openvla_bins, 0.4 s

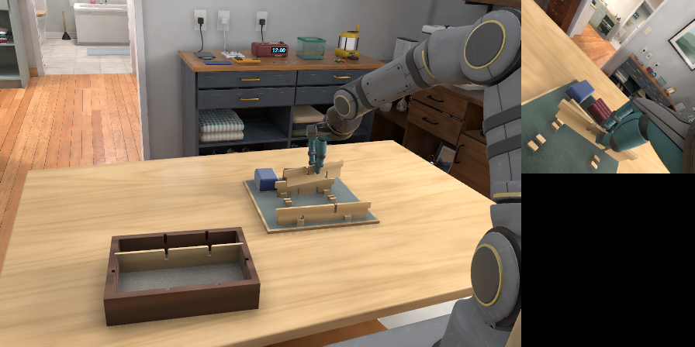R 125 -15 976, -6 90 43, -26 -43 86, 0, tips 13 31 105, 19 43 106, 4 46 105. Base. Camera 503, 6 -90 -43

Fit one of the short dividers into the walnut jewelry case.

98 138 87 131 80 108 0 128 128 128 128 128 128 128 128 128 128 128 128
